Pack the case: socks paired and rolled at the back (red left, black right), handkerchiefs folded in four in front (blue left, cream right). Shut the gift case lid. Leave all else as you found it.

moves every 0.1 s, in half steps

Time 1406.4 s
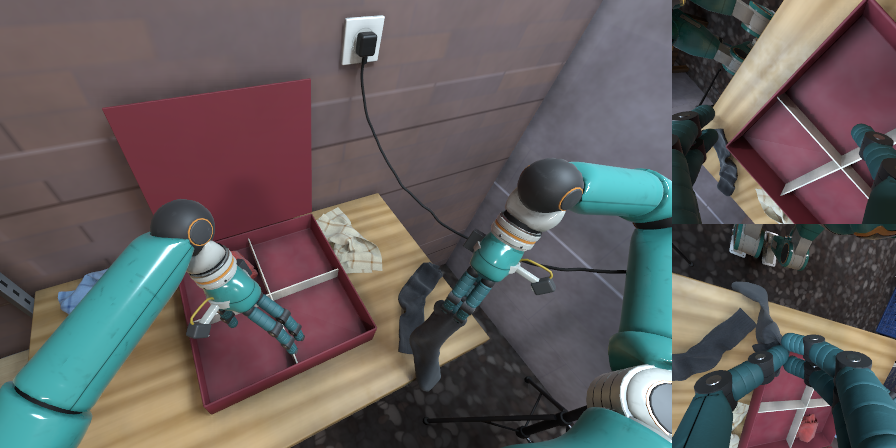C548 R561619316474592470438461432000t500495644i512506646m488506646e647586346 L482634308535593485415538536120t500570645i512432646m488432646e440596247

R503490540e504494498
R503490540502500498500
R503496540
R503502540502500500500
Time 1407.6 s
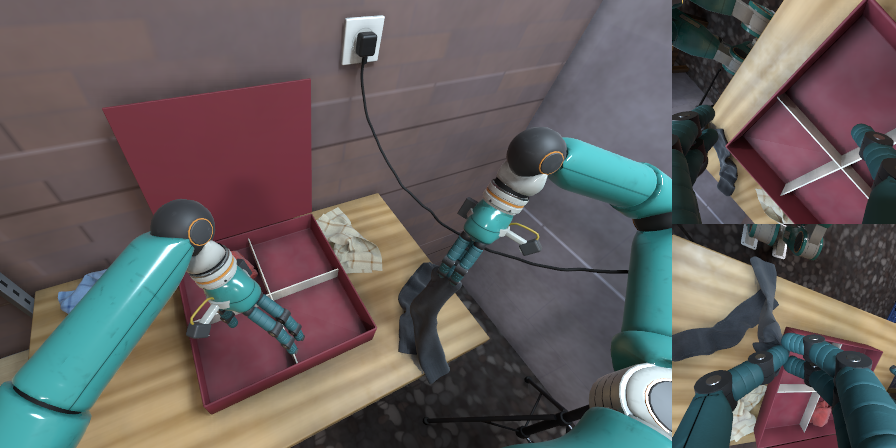C548 R563618331475593472438463431000t500495644i512506646m488506646e648587346 L482634308535593485415538536120t500570645i512432646m488432646e440595247

hold
R486494502500504500500
R474490503500508500500
R468490503500508500500
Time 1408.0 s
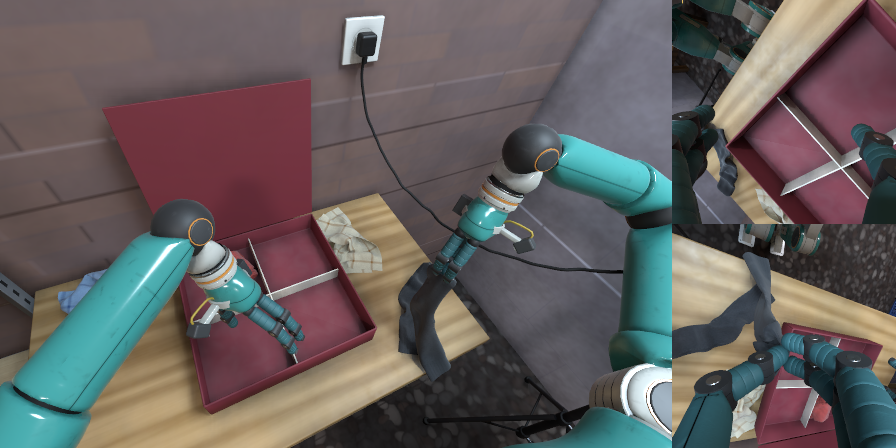C548 R559616332474593473436463433000t500495644i512506646m488506646e646587347 L482634308535593485415538536120t500570645i512432646m488432646e440595247

R468490501500510500500
R468488501500510500500
R468488503500510500500
R472494509500510500500
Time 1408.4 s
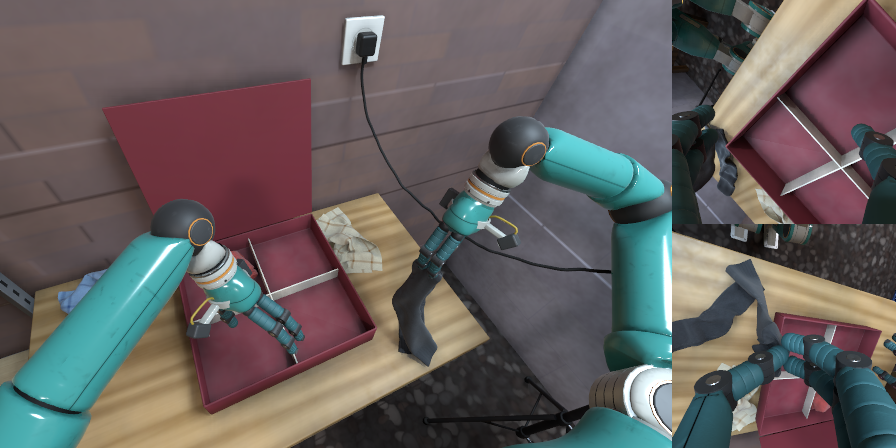C548 R552614332473593475431463438000t500495644i512506646m488506646e639586350 L482634308535593485415538536120t500570645i512432646m488432646e440595247

R476500513500508502500
R476502515500508502500e484496504
R478504515500508500500e484494502
R492508518500506500500
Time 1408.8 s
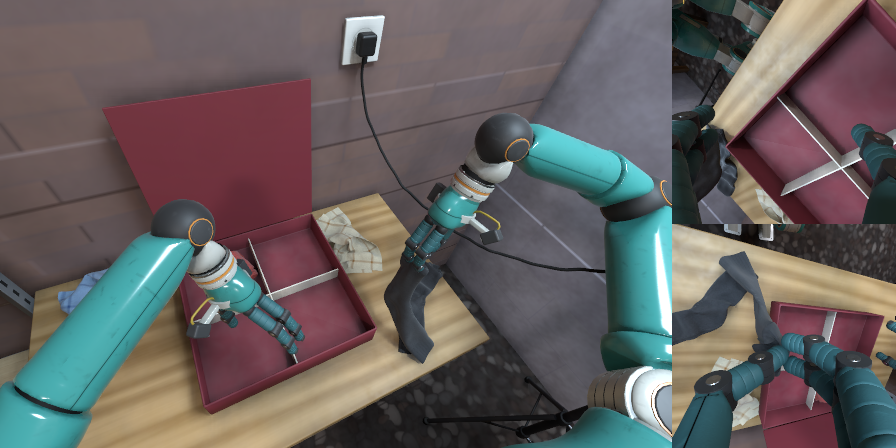C548 R547615336471593476427463442000t500495644i512506646m488506646e635586350 L482634308535593485415538536120t500570645i512432646m488432646e440595247

R508512520
R515512522
R518512520
R518512520
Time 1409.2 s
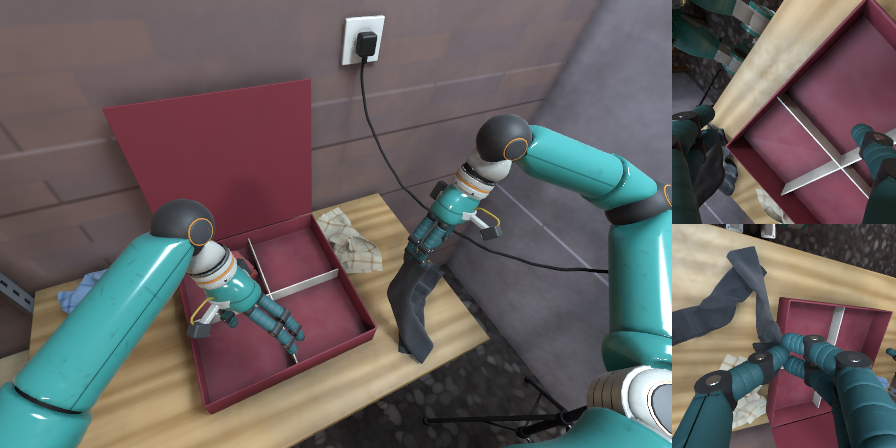C548 R550617340470593477427462443000t500495644i512506646m488506646e638587350 L482634308535593485415538536120t500570645i512432646m488432646e440595247

R516512520
R510508512
hold
hold
hold
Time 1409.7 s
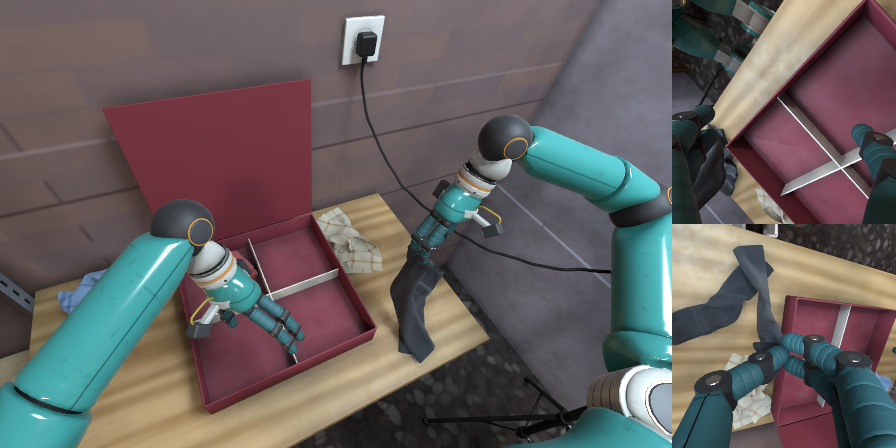C548 R552619343470593477427462443000t500495644i512506646m488506646e640588349 L482634308535593485415538536120t500570645i512432646m488432646e440596247

R500500500
hold
hold
R506508504500498500500
R514518510500496500500
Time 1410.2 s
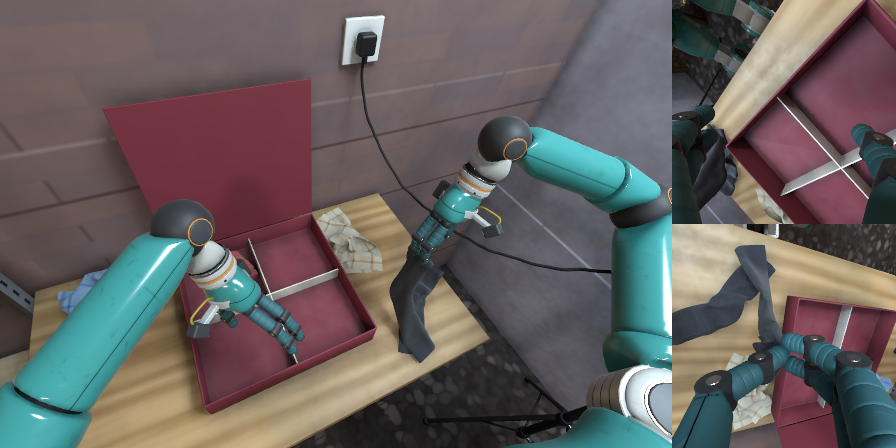C548 R553620343471593476428462442000t500495644i512506646m488506646e641588349 L482634308535593485415538536120t500570645i512432646m488432646e440596247

R516524516500496500500
R516524518500496500500
R516524516500496500500
R516524516500496500500
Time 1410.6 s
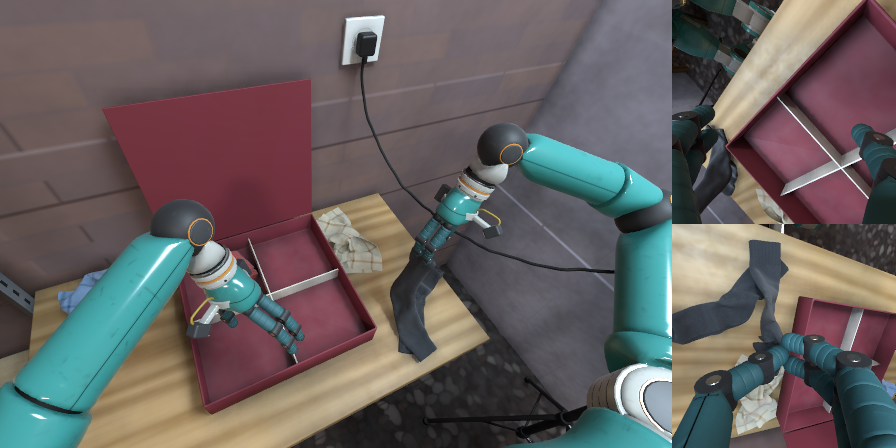C548 R556625346471593476429462440000t500495644i512506646m488506646e644590348 L482634308535593485415538536120t500570645i512432646m488432646e440596247

R516524516500496500500
R516524516500496500500
R516526514500496498500
R516526512502496498500
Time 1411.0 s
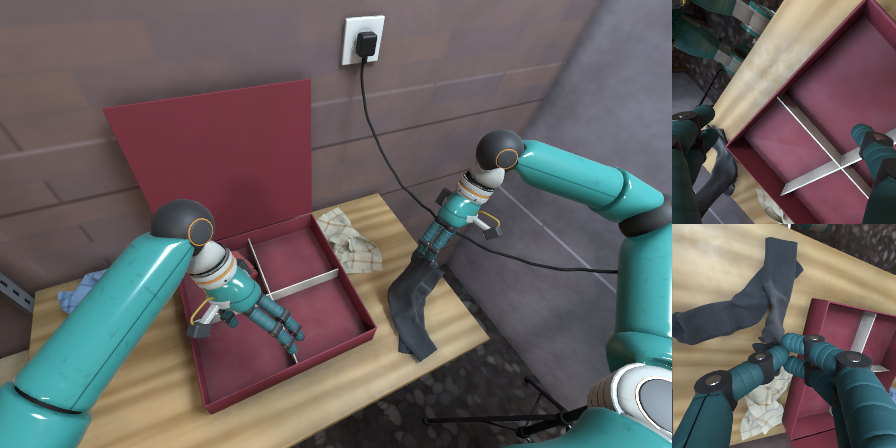C548 R560631350473593474431463438000t500495644i512506646m488506646e647592348 L482634308535593485415538536120t500570645i512432646m488432646e440596247

R514526510502496500500
R512526510
R512526512498498500500
R512526514500496500500
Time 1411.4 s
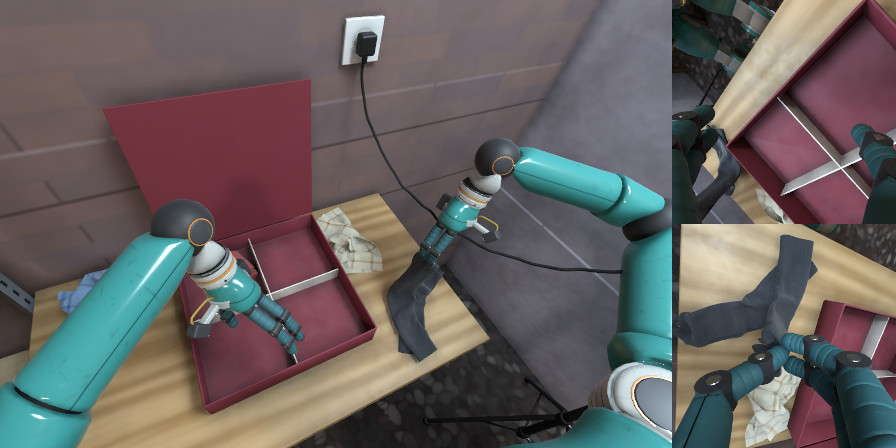C548 R563637353473593474433462436000t500495644i512506646m488506646e649594347 L482634308535593485415538536120t500570645i512432646m488432646e440596247

R514526514500496500500
R512524512
R512526510500498500500e506498496
R514526510500496500500
